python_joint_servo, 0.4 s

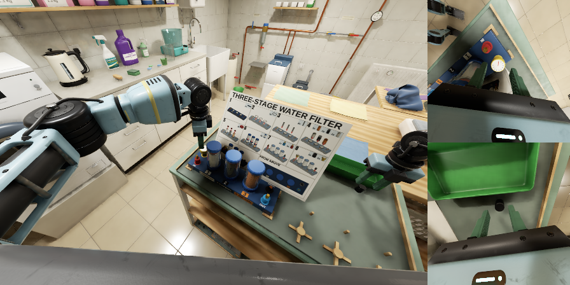R joints 100 76 -94 86 -91 78 33, 446 -546 919, 0 0 -100, -40 -92 0, 41. L joints 107 16 -90 71 89 -89 154, 566 78 985, 0 0 -100, 99 14 0, 49. Torso joints 470. Base. Head 3 45. Camera 152 4 1392, 71 4 -71, 5 -100 0
right.servo_j([1.740, 1.333, -1.637, 1.503, -1.588, 1.362, 0.584])
right.gripper.move(0.041)
left.servo_j([1.859, 0.276, -1.575, 1.246, 1.549, -1.551, 2.684])
left.gripper.move(0.049)
torso.move(0.470)
base.move(0.000, 0.000, 0.000)
head.move(0.052, 0.784)

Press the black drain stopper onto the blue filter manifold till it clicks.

right.servo_j([1.676, 1.318, -1.654, 1.477, -1.603, 1.277, 0.578])
